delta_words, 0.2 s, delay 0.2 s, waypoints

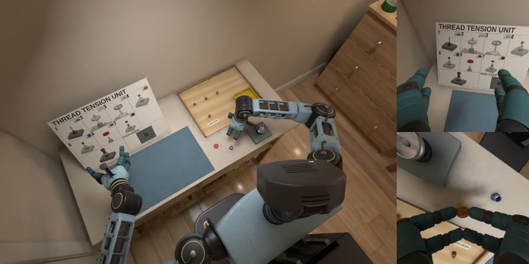R 177 1011 471, 0 100 0, -49 0 -87, 14, tips 19 -15 109, 19 15 108, -19 6 108, -19 -6 108. L -327 812 251, -52 47 71, 80 0 60, 112, tips 19 66 131, 19 -66 131, -19 -66 131, -19 66 131. Base. Camera 1822, 0 91 42, 100 0 0

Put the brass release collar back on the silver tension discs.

R right 26 up 42 away 3 tipaway 0 close 13t500504498i500496497m500498499r500502499 L right 0
